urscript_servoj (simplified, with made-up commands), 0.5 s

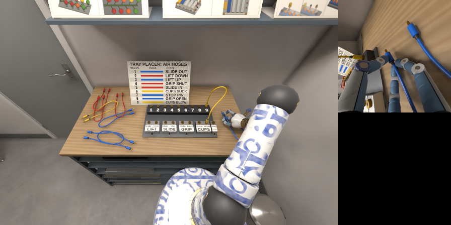R joints 33 52 -13 105 100 56 31, 572 -222 23, 74 33 -59, -54 -24 -81, 12, tips 0 -24 150, 8 4 147, -8 4 147. Torso joints 593. Base. Head 0 50. Camera 17 151 733, 64 0 -77, 0 -100 0
servoj([0.5695, 0.9131, -0.2248, 1.8407, 1.7446, 0.9853, 0.5324])
rq_move(233)
set_thumb([0.000, -0.024, 0.150])
set_index([0.008, 0.004, 0.147])
set_middle([-0.008, 0.004, 0.147])
set_torso([0.593])
set_base([0.000, 0.000, 0.0000])
set_head([0.0002, 0.8728])

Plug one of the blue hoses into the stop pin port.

servoj([0.4531, 0.8080, -0.2969, 1.8181, 1.5500, 0.8447, 0.8033])
rq_move(255)
set_thumb([0.000, -0.003, 0.144])
set_index([0.005, 0.002, 0.145])
set_middle([-0.006, 0.003, 0.146])
